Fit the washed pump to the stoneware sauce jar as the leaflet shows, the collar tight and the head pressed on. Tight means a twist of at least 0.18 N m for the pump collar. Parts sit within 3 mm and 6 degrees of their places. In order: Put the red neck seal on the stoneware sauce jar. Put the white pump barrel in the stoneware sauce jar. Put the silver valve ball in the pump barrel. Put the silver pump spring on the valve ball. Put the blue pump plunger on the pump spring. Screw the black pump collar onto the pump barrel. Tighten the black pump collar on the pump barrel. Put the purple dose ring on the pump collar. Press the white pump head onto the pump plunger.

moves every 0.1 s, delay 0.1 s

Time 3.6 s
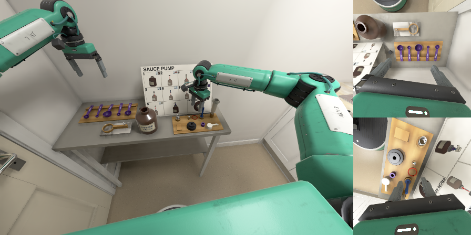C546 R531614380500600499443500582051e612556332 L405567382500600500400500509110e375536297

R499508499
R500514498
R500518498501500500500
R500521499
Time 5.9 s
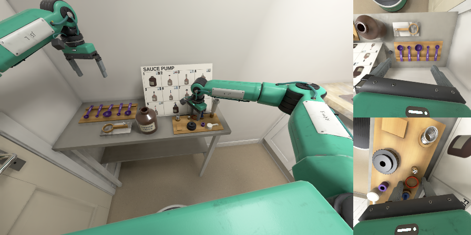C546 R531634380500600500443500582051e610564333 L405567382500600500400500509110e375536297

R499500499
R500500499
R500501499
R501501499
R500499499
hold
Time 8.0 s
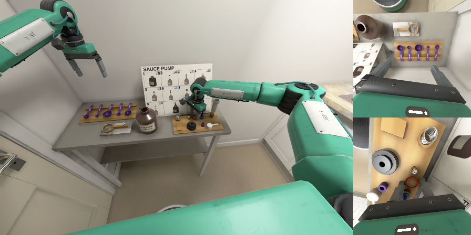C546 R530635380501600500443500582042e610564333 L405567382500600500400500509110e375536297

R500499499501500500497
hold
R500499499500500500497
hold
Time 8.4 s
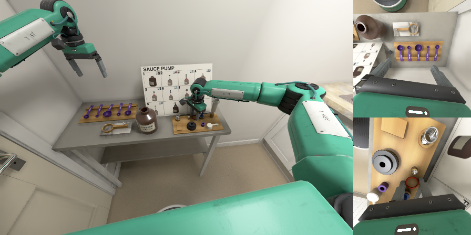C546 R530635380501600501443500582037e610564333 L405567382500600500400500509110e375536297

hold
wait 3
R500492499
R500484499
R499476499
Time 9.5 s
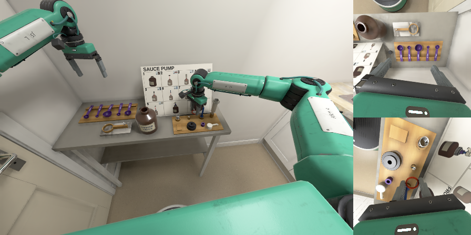C546 R529624380501600500443500582037e609559334 L405567382500600500400500509110e375536297

R471470489
R471472489
R471472490
R470475491e473486509
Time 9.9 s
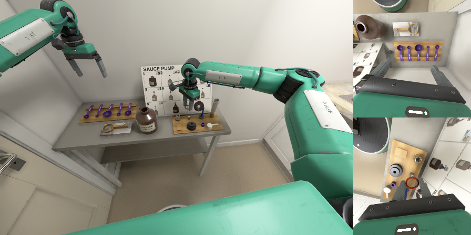C546 R516609376501600501443500582037e602553337 L405567382500600500400500509110e375536297

R468477491
R466483490
R464489489
R463493489
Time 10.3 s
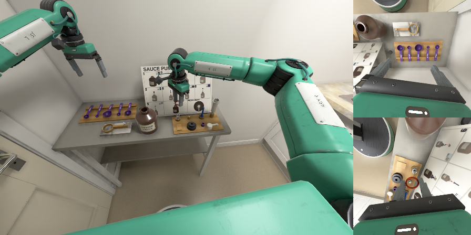C546 R502600372501600500443500582037e590548341 L405567382500600500400500509110e375536297

R463493489
R461493488
R459493488
R460492488
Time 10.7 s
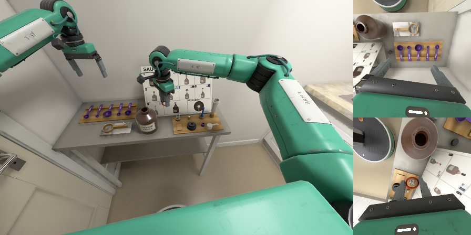C546 R485597367501600500443500582037e575546344 L405567382500600500400500509110e375536297

R462492489
R466497491
R470502492
R478504494
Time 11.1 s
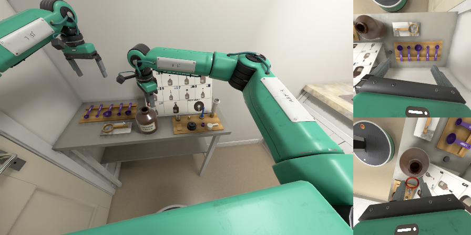C546 R468595363501600500443500582037e559545344 L405567382500600500400500509110e375536297

R486504496
R494503498
hold
hold
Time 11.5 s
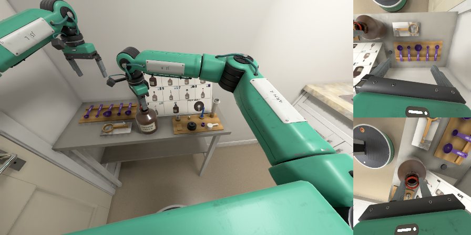C546 R461597362501600500443500582037e552546344 L405567382500600500400500509110e376536297

hold
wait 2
R502499499
hold
hold
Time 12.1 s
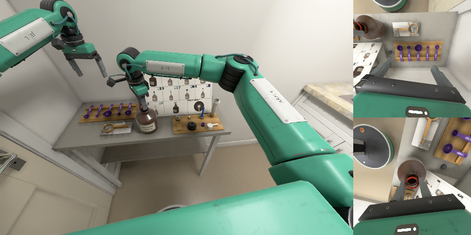C546 R461597362501600500443500582037e552546344 L405567382500600500400500509110e376536297

hold
R502500499
R501502499
R501503499
R501504499
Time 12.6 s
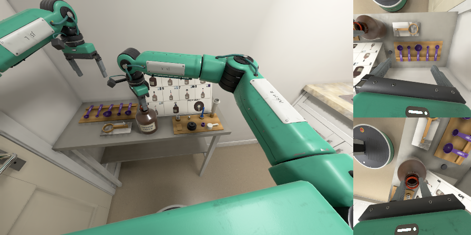C546 R461597362501600500443500582037e553546344 L405567382500600500400500509110e375536297

R501504498
R501504498
R501503498
hold
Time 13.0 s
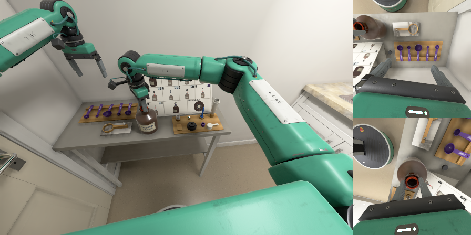C546 R461600362501600500443500582037e552547344 L405567382500600500400500509110e375536297

R501500499
R501500500
R501501500
hold
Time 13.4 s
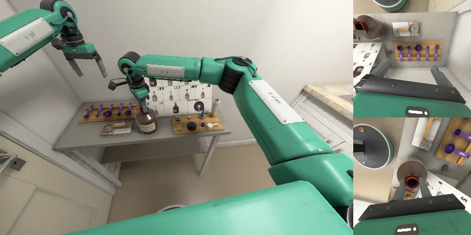C546 R461600362501600500443500582037e552547344 L405567382500600500400500509110e375536297

R501500498
R502500498
R502501499
hold
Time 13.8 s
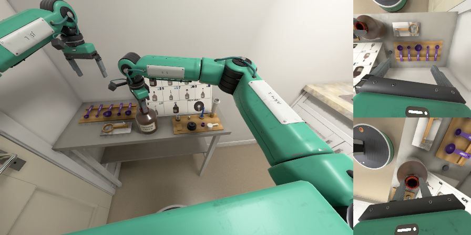C546 R461601361501600500443500582037e552548344 L405567382500600500400500509110e375536297

R501500499
hold
R501501499
hold
R501499499
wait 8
R501499499500500500515
hold
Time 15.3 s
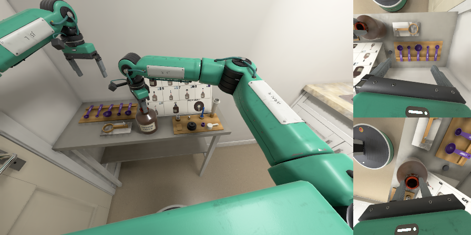C546 R461601362501600500443500582037e552548344 L405567382500600500400500509110e375536297

hold
hold
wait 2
R503492499
R505485500
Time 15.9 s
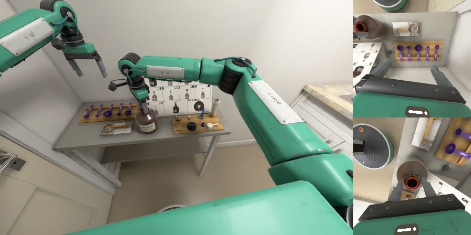C546 R461601362501600500443500582052e552548344 L405567382500600500400500509110e375536297

R511481501500499501500
R519483503500497501500
R531488506500495500500
R539494507500493500500
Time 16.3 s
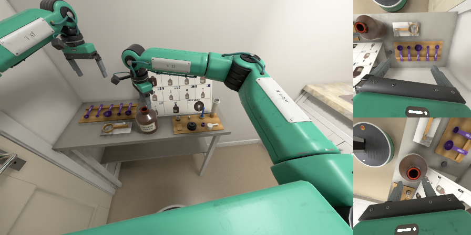C546 R466594363500600500441500581052e557545344 L405567382500600500400500509110e376536297

R543497507500492500500
R543498507500491500497
R542498507500491500500
R542498508499492500500
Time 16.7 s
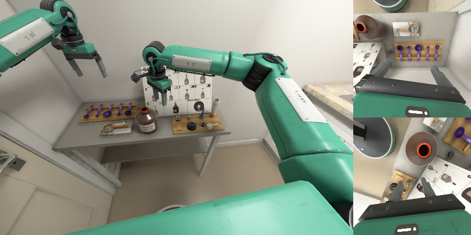C546 R483593366500600501432499573050e573545344 L405567382500600500400500509110e375536297

R543498509499492500500
R543497508500492499500
R544497507500492499500
R544497508500492500500
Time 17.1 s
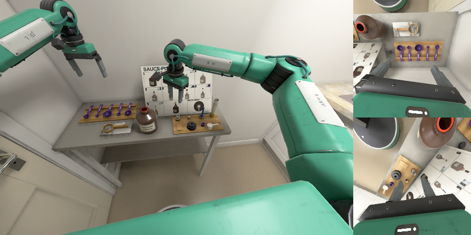C546 R503592370500600500422500563049e589546341 L405567382500600500400500509110e375536297

R543498508500492500500
R543498509500491500497e529500488
R542498509500491500497
R541497508500492500500
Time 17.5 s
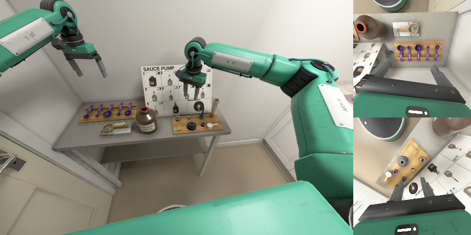C546 R522591374500600500414500552046e605547335 L405567382500600500400500509110e375536297

R542497508500492499500
R542498509500492499500
R541500508500492500500
R540503506500492500500
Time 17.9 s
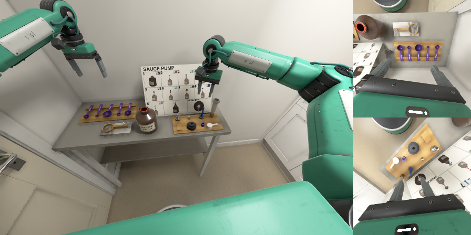C546 R540591379500600500409500541046e617549329 L405567382500600500400500509110e375536297

R535508504500495500500
R527512503500498500500
R520513503
R514511502
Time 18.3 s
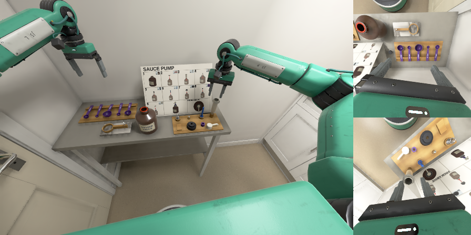C546 R554595381499600500406499534046e626552322 L405567382500600500400500509110e375536297

R507506500
hold
hold
hold
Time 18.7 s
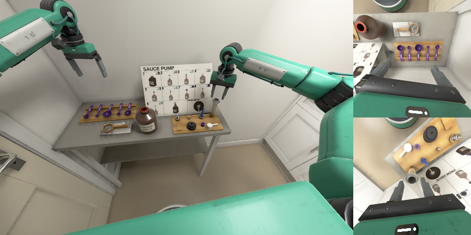C546 R557597381499600500406499534046e628553321 L405567382500600500400500509110e375536297

R500499499
R499499499
hold
hold
hold
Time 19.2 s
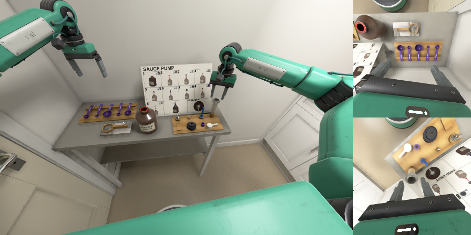C546 R557597381500600500406500534046e628553321 L405567382500600500400500509110e375536297

R500501499
R500503499e499498501
R500505499
R500506499
R501508499
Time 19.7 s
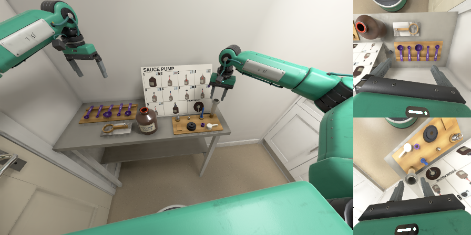C546 R557600381500600500406500535046e628554321 L405568382500600500400500509110e375537297

R501508500
R501506500
R500504499
R500502499
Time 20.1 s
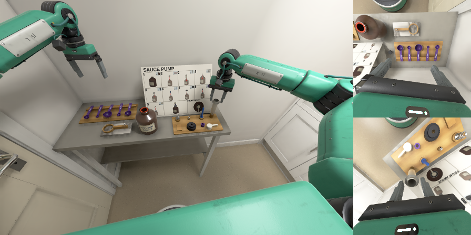C546 R557604382500600500406500535046e628555321 L405568382500600500400500509110e375537297

hold
hold
R500499499500500499496
hold
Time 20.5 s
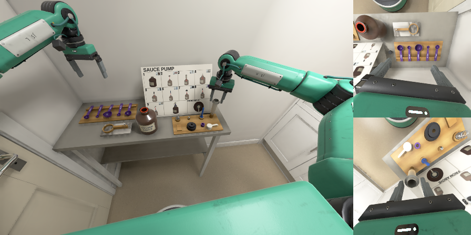C546 R558604382500600500406500535046e628555321 L405568382500600500400500509110e375537297

R499498499500500500496
hold
R500499498500500500496
hold
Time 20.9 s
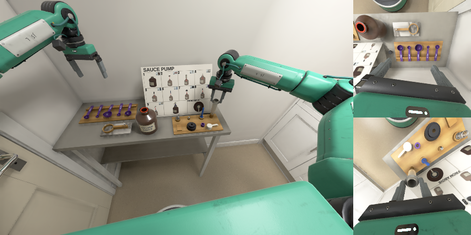C546 R557604382500600500406500535038e628555321 L405568382500600500400500509110e375537297

R500499499500500500496
hold
R499499499500500500496
hold
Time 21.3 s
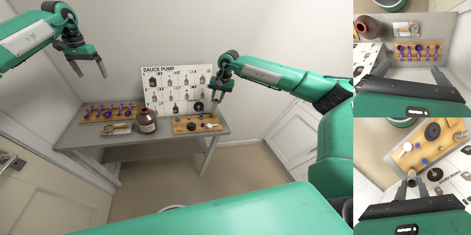C546 R557604382500600500406500535030e628555321 L405568382500600500400500509110e375537297

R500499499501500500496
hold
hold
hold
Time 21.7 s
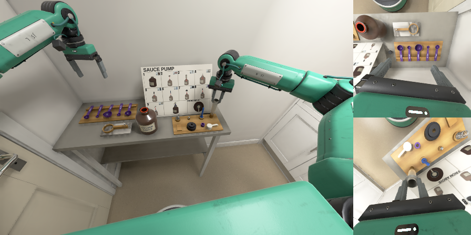C546 R557604382500600500406500534028e628555321 L405568382500600500400500509110e375537297

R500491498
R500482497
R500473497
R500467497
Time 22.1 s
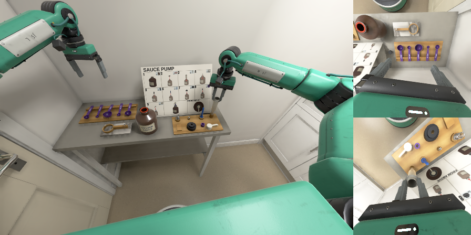C546 R558599381500600500406500535028e628554320 L405568382500600500400500509110e375537297

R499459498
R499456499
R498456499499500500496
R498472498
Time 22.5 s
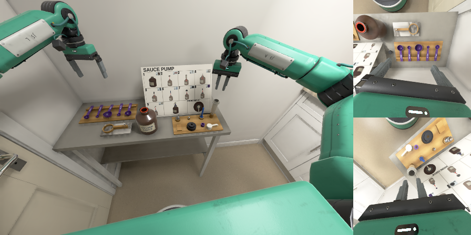C546 R557582381500600500406500535024e627548321 L405568382500600500400500509110e375537297

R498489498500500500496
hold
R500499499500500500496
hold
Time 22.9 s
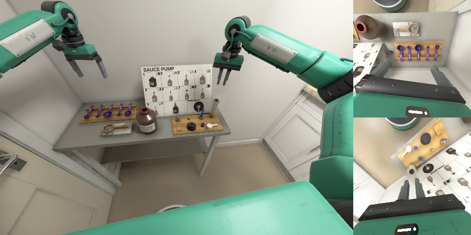C546 R557577381500600500406500535013e625546322 L405568382500600500400500509110e375537297

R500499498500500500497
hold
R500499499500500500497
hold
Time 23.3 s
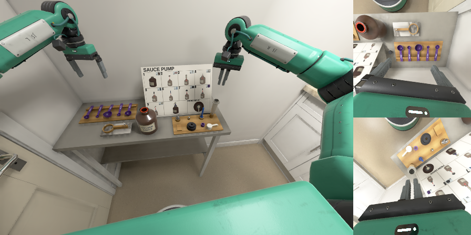C546 R557577381500600500406500535009e625546322 L405568382500600500400500509110e375537297

R500500499500500500518
R500504499
R501508499500500500525
R501515499
